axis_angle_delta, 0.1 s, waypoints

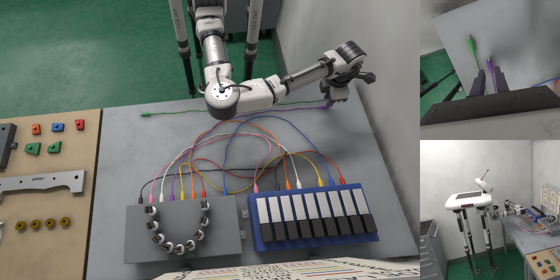R 443 431 59, -2 14 -99, 99 14 0, 22. Base. Camera 945 106 824, -38 -10 -92, -10 99 -6

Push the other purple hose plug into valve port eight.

position: 0.0 -0.1 -0.1
base: 0.0 0.0 0.0
